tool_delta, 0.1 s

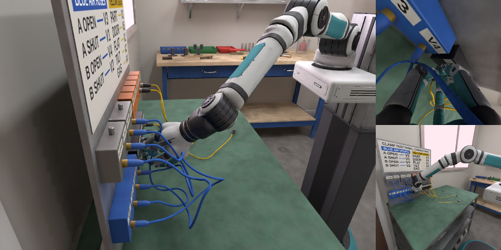R -105 389 578, -71 66 25, 13 -23 96, 2, tips 0 -7 143, 10 -3 144, 2 5 142, -5 13 145, -11 -9 146. Base. Camera 520, 0 45 90, 100 -1 0

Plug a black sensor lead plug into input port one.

R503500500501501500499t500510493i481506487m491487489r510480486l520513485 B500500500
